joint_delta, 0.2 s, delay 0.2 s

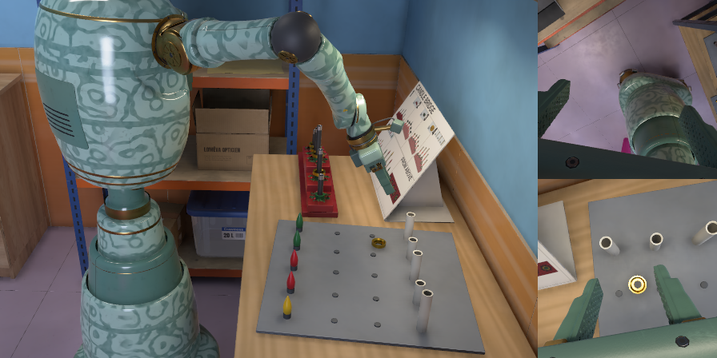R joints 14 108 -52 112 59 -43 -74, 334 -612 189, 34 -37 -87, -75 -67 0, 53. L joints 83 59 -91 119 110 -100 91, 399 262 212, 0 0 -100, 0 -100 0, 110. Torso joints 378. Base. Camera -768 -1257 849, 65 60 -47, 69 -72 1

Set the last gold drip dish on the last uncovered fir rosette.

R488420481453420497532500 L500500500501500500500500 B500500500
